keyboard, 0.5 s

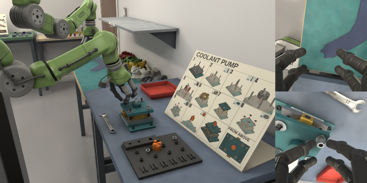R -50 385 884, 25 93 27, -73 0 68, 18, tips 19 -17 147, 18 17 146, -18 16 146, -18 -16 146. L -280 311 1434, 0 100 0, 86 0 51, 55, tips 19 35 146, 18 -36 146, -18 -35 147, -18 35 146. Base. Camera 481, 0 38 93, 100 1 0

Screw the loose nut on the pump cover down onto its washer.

R> a14 w1 q58 index 0 1 1
